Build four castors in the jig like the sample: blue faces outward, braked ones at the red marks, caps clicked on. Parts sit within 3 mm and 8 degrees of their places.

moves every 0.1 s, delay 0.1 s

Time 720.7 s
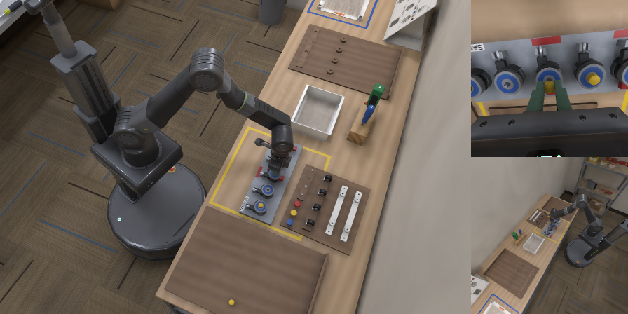C560 R543835427500600500540500592017e480711446

hold
hold
R499500501
hold
R498501500
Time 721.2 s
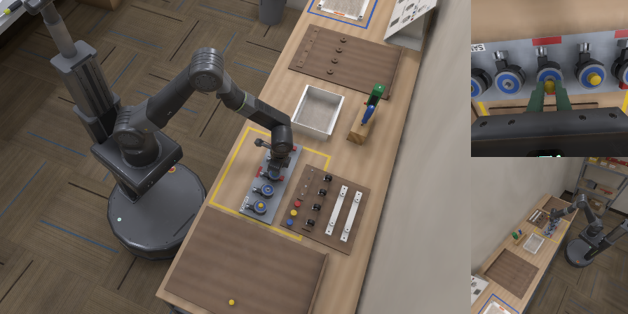C560 R542836427500600500540500592017e480711446

R498502500
R499503500
R500503501
R499503500
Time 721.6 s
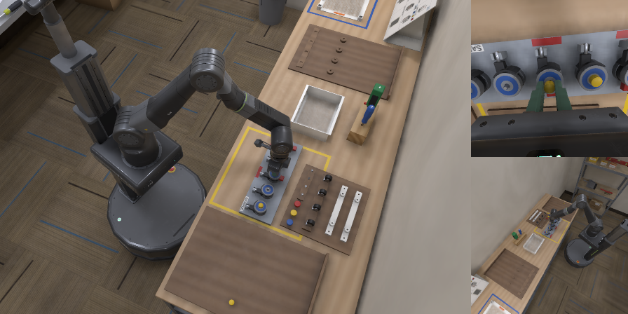C560 R543837427500600500540500592017e481711446

R498503500
R498503500
R498504500
R498504500
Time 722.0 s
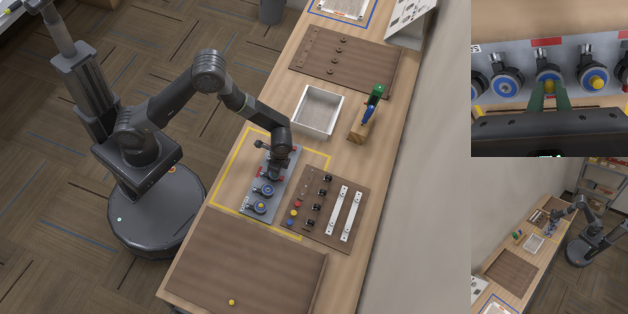C560 R542839427500600500540500592017e482712446

R498504500
R498504500
hold
R498502500
R498500500
